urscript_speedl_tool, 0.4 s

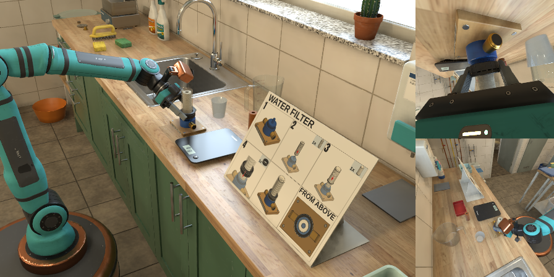R -71 711 1418, 71 57 -40, 49 0 87, 58. Base. Camera 771, 0 50 87, 100 0 0

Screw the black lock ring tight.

speedl(in_tool([-0.001, -0.003, 0.001, 0.53, 0.00, 0.36]), a=5)
rq_move(143)
set_base([0.000, 0.000, 0.000])
